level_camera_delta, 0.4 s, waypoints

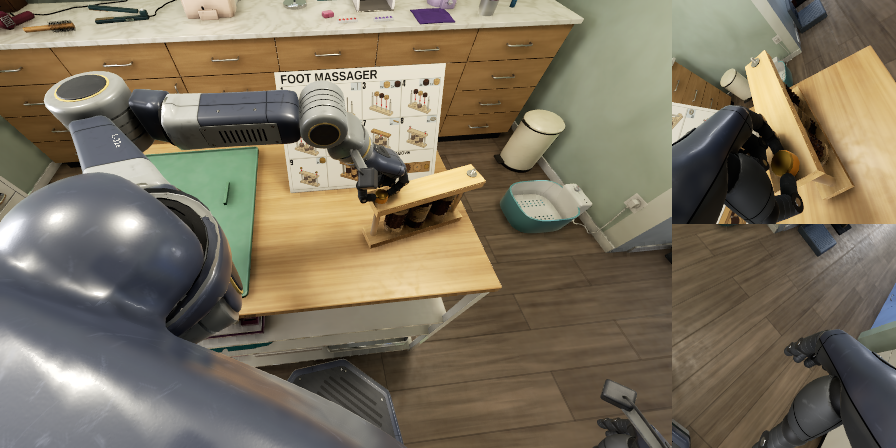R 409 559 -50, -19 98 -8, 91 21 35, 96, tips 15 -12 123, 21 106 124, 4 106 125, -13 107 122, -28 104 102. L 91 432 362, -1 100 0, -94 -1 -35, 11, tips 18 -28 106, 17 -65 108, 7 -44 65, -10 -41 57, -21 -40 52. Base. Head 33 56. Camera 1447, 0 83 56, 100 0 0

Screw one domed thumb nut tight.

R500500500500500500500 L502500500500565499489t499496498i502509496m500499498r500499499l500499498 B500500500 E500500
